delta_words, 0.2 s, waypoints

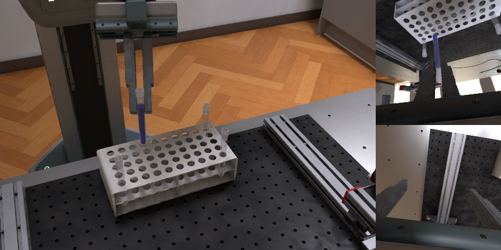R -308 346 329, 0 100 0, 93 0 37, 128. L -70 378 508, 6 71 -70, 100 0 9, 11. Camera 555, 1 63 77, 100 -2 0

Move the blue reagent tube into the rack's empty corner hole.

R left 1 tipaway 0 L left 48 down 2 away 10 tipaway 0 close 4
